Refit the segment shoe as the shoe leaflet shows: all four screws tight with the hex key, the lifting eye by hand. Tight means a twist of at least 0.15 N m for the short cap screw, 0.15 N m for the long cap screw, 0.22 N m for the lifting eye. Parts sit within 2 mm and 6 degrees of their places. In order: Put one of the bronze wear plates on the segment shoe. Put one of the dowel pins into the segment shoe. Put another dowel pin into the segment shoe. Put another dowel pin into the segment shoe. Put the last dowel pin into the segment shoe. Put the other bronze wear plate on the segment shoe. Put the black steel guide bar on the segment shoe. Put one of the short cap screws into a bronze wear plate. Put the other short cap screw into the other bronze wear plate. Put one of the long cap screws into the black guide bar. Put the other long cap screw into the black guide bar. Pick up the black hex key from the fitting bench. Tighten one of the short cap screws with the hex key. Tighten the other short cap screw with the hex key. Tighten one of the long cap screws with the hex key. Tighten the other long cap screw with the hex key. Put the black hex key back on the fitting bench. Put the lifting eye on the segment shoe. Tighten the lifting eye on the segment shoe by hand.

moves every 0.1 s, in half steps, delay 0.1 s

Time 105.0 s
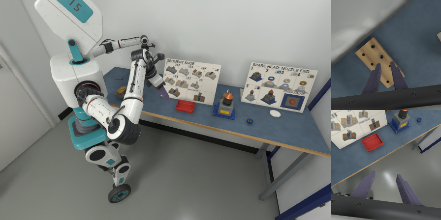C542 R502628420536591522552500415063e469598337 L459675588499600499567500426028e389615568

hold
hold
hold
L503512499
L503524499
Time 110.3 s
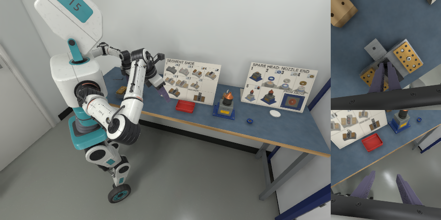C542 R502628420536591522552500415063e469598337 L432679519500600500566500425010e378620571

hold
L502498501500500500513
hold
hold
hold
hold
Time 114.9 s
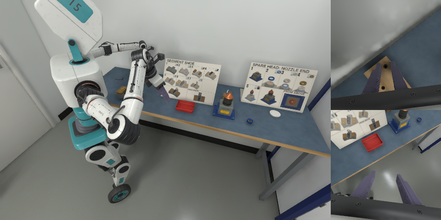C542 R502628420536591522552500415063e469598337 L464687605515598514567500426027e383620569

hold
hold
hold
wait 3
L500486500
L500468500
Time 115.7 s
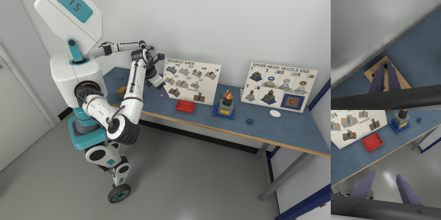C542 R502628420536591522552500415063e469598337 L464686604515598514567500426010e383620569

L500454500
L497450496500502500500
L487450472498514504500
L476454444497526507500
L468464423497532507500
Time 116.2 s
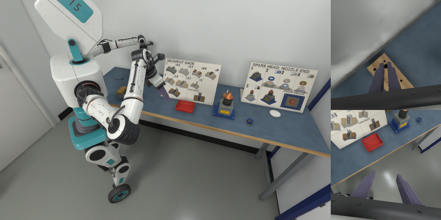C542 R502628420536591522552500415063e469598337 L463674600515598512562500421010e381616570

L464476408495534506500e458488513
L464486403493534505500
L463490400492534507500
L463494400492536507500
L463494400493536505500
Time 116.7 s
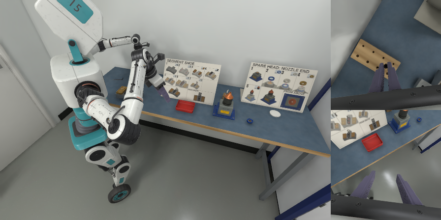C542 R502628420536591522552500415063e469598337 L454668578513599505537500407010e371614573

L463494400493534505500
L464494399492534503500
L464492399492534503500
L463492400492534503500e497492501
Re501502498 L465492401492534503500e503494499
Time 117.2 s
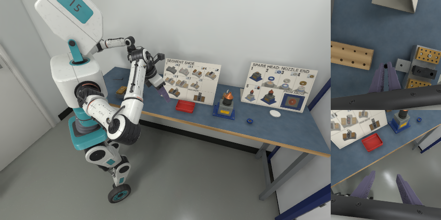C542 R502628420536591522552500415063e469598337 L443666548510599496503496400010e367614574

L466492400492536503500e506500501
L464494399490536502500
L463494400491534500500
L464496403492534498500
L466504408492534498500
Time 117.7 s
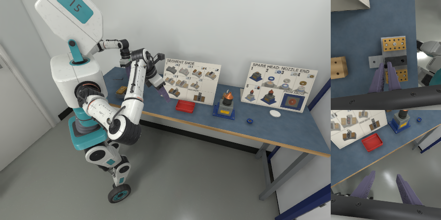C542 R502628420536591522552500415063e469599338 L434664524507599488473490404010e369614574

L474514425492534498500
L483522448490538497500
L491516473495564491500
L497506492501590483500
L500500500504602478500e498502499
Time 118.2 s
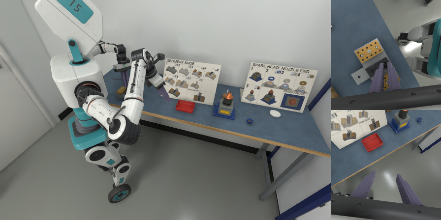C542 R502628420536591522552500415063e470598338 L428668507504598480429488431010e374618573

L502500501503598479500
L499500502502562486500
hold
L502500501
hold
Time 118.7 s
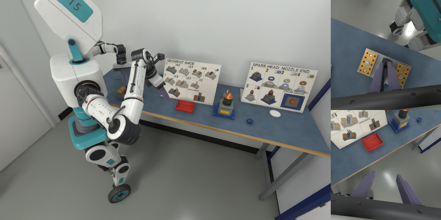C542 R502628420536591522552500415063e469598337 L428668507505598479402500480010e373618573

L500504500
L500522500
L500540500
L500544500500502500500
L500536500
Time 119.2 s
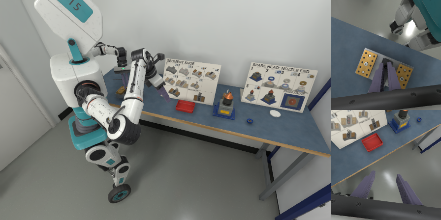C542 R502628420536591522552500415063e469598337 L428674507504598479402500480010e373621572

L500526500
L500516500
L500508500
hold
L500500500
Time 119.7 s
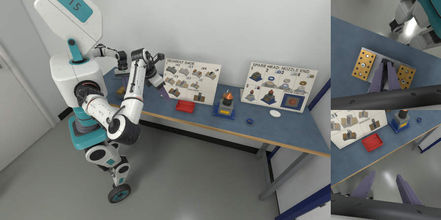C542 R502628420536591522552500415063e469598337 L428679507504598479402500481010e372624572

hold
L500500500500500500514
hold
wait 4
L499488502500500500540
L497476507502496501540
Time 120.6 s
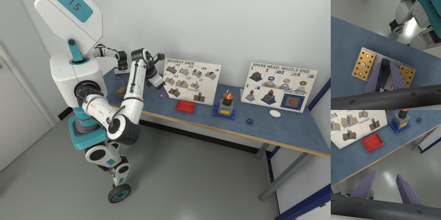C542 R502628420536591522552500415063e469598337 L428679507504598479402500481024e372624572

L488468525503484504525
L477468544503472508500
L464476561503466508500
L457488571505464509500
L454500573505464507500
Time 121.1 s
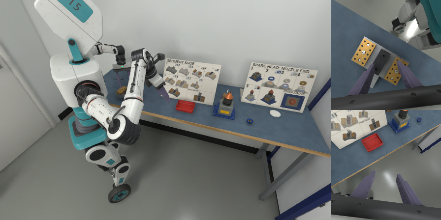C542 R502628420536591522552500415063e469598337 L423671516504598482407497463070e363619574

L454504573505466507500
L455506571504466506500
L455506571504464506500
L454508573505464507500
L454508573505464507500
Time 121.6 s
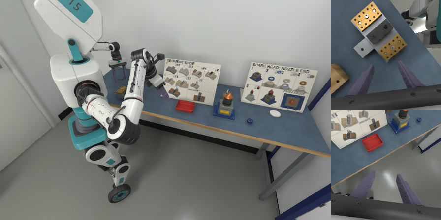C542 R502628420536591522552500415063e469598337 L411672536503599487425494434070e340616573

L456506574505464507500
L456506574506466505500
L455508571506466505500
L455508571505464504500
L455510571505464503500
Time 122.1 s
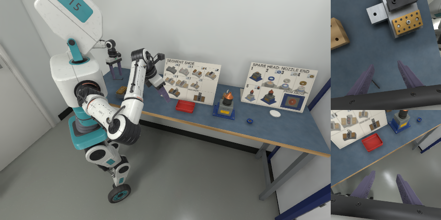C542 R502628420536591522552500415063e469598337 L398674556501600492452494412070e322611568

L455510571507464503500
L456514570507464503500e468494483
L461518563505464503500e474500485
L470524548505464503500
L482526533506468501500
